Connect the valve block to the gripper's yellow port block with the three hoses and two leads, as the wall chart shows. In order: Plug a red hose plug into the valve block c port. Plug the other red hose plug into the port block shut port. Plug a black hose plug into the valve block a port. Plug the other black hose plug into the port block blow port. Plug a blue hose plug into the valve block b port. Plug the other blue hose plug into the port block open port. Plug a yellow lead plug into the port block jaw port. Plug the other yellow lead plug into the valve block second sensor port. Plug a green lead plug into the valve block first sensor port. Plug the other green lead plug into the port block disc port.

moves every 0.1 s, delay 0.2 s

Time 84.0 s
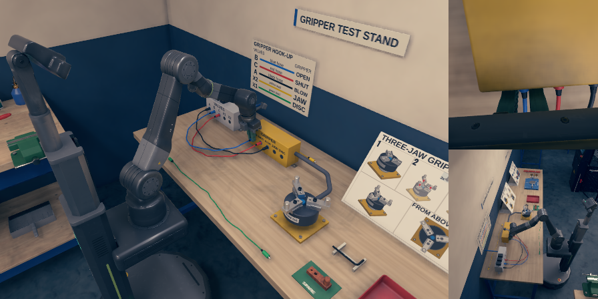C536 R529714566515598511560500420013e459602516

R502500501
R500500499
R499499498
R498499497
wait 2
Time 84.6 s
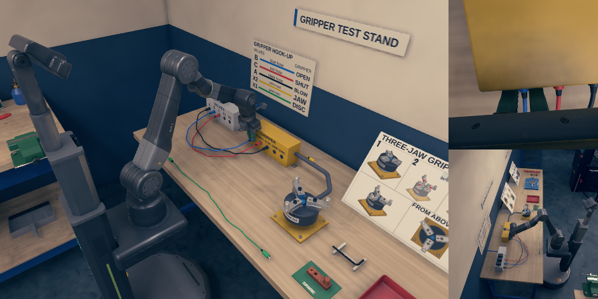C536 R529714566516598512560500420013e458602515

R498499498500500501514
hold
hold
hold
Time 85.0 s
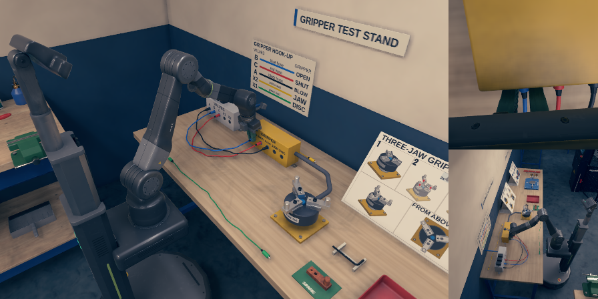C536 R529714566516598513560501420013e458602515

hold
hold
R499496498
R497490496
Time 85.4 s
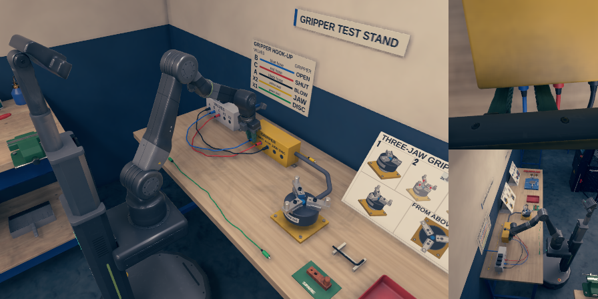C536 R529714565516598513560501420027e458602515

R495484496
R495482496
R496486497
hold
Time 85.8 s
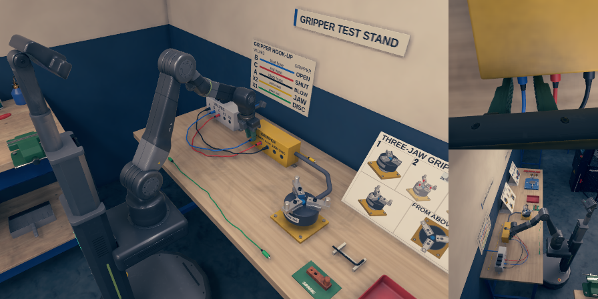C536 R527709564516598512560501420027e455599512

R499498500
hold
hold
R500494494500504500505
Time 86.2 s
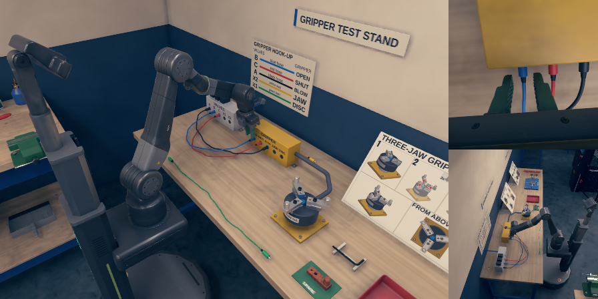C536 R527707564515598512560501420027e455598511

R502488488499508501500
R503483483499511501500
R504480480499513501506
R505478480499515502500
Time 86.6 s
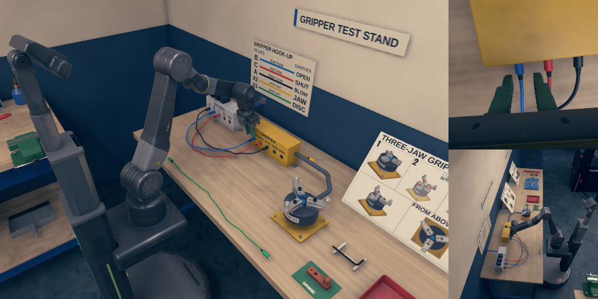C536 R527703560516598510553500415027e453597508

R507480480499516502500
R509484480499515502500
R510487480499515502500
R512491480499515502500
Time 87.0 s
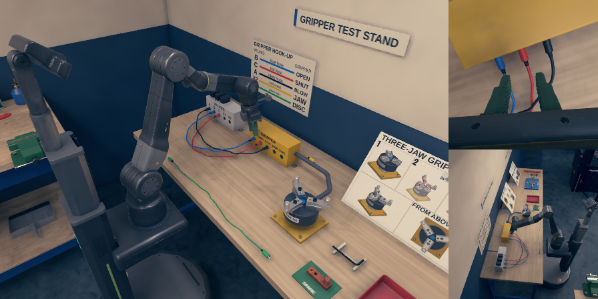C536 R530694552515599506532500405033e452595503

R514494481499515502504
R516496482500515502500
R518496482500515502500
R521495483500515502500
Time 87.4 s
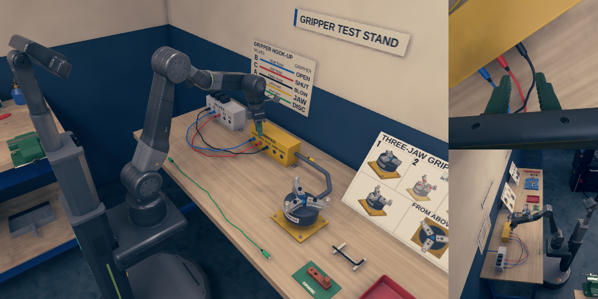C536 R536691543512599501509500400033e456596502

R523495484500515502500
R524496486500515502500
R525496487500515502500
R526497488500515502500
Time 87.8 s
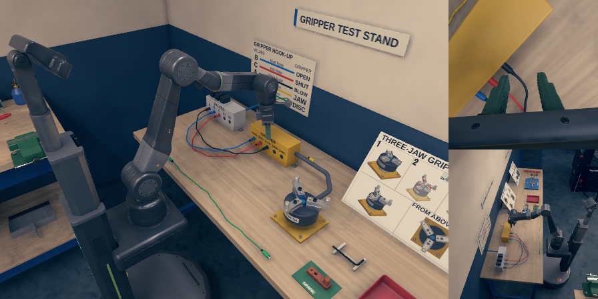C536 R546689536509600499486500401037e463599502

R527497488501515502503
R527497489501515501500
R527497489500515501500
R527498491501516501500
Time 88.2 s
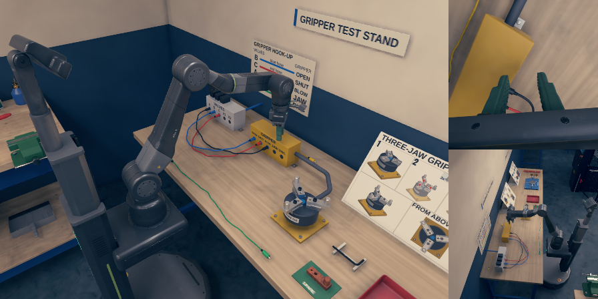C536 R559688531505600498463500407037e473604502

R527500494501516501495
R529502497501515501500
R532505501501515501500
R535509505501514501504
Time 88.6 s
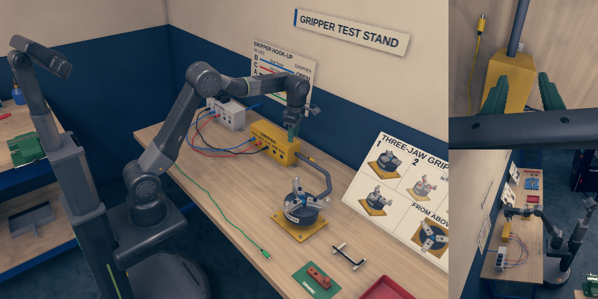C536 R573688528502600499439500420040e484612504

R536512508501514501500
R535516509501513500500
R532520509501511500500
R521528510501508500500
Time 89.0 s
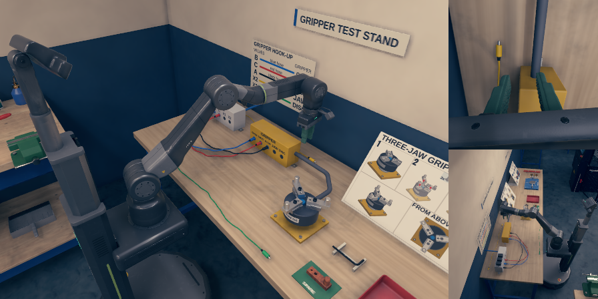C536 R589694531500600500424500435034e500630508

R511535510500505500500
R504532509500502499500
R500528507
R497520504
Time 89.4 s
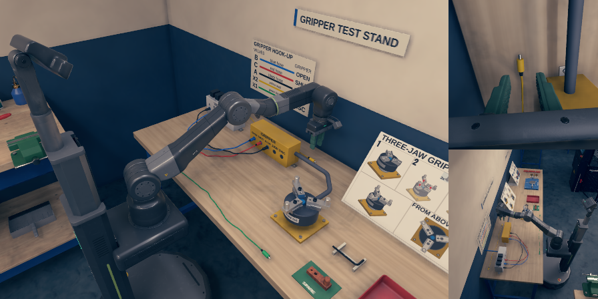C536 R596706535499600500418499442034e507643512

R497513502
R498505501
R498501500
hold
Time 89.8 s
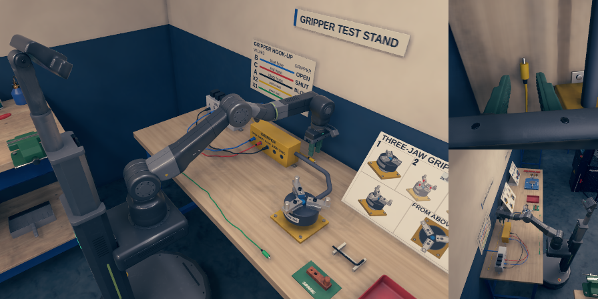C536 R596714536500600500418500442034e507644513

hold
R499503500500501500503
R498507500500501500496
R497511500
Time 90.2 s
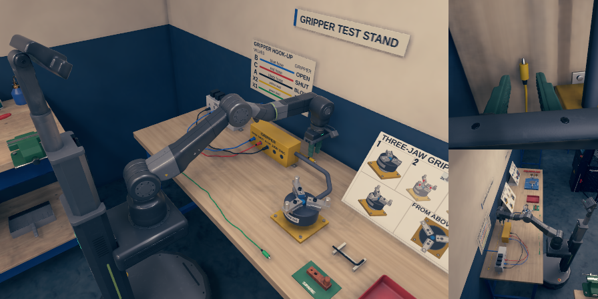C536 R596715536500600500418500443034e507644513

R497513500500501500493
R497514501
R497512501
R498508501
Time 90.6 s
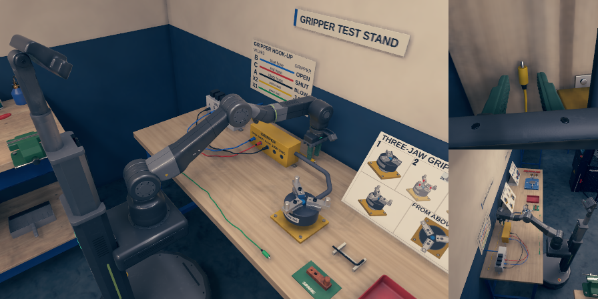C536 R595720536500600500417500444031e507645513

R498505500
R498502500
hold
R499499500500501500473
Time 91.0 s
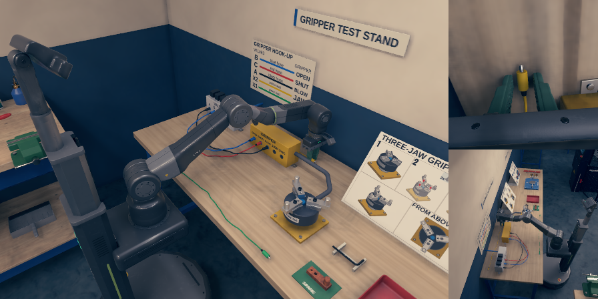C536 R595724537500600500417500444027e507645513

R499499500
hold
hold
hold
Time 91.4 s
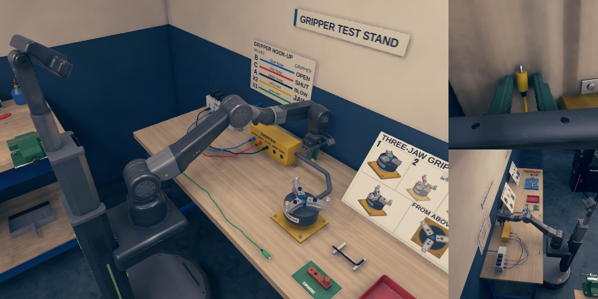C536 R595724537499600500417500444027e507645513

hold
hold
hold
hold
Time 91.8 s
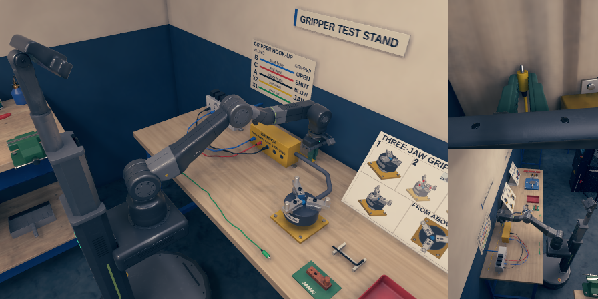C536 R595724537499600500417500444013e507645513

hold
R498499500
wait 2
R499498501
hold
R499499500
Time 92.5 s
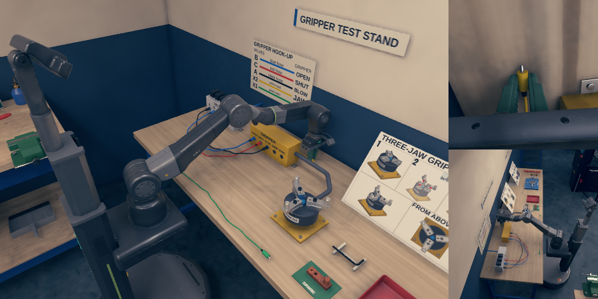C536 R595724537499600500417500444013e507645513

hold
R499494499
R499487499
R499479497
R500474495
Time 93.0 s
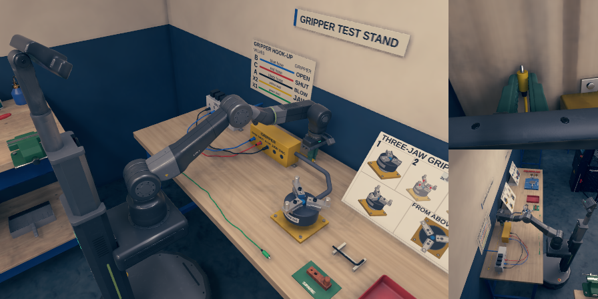C536 R595722537499600500417500444013e507644513

R501471494
R502471493
R502470492
R502469490500501500500
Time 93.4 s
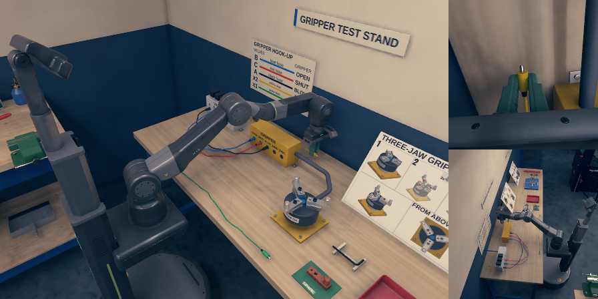C536 R595711535500600500417500444013e506642511

R502470488
R501473486500501500500
R499474484
R498473482500501500500
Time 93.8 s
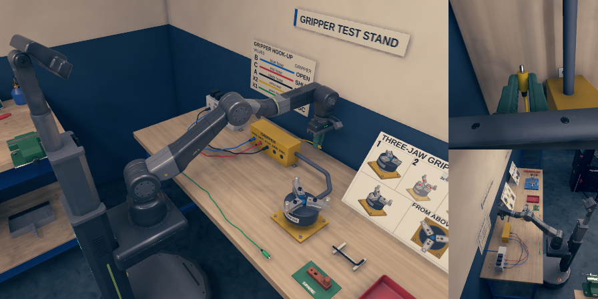C536 R597698530500600500416500445013e506640508

R497474481500502500500
R497474482
R496476481500502500500
R496477480
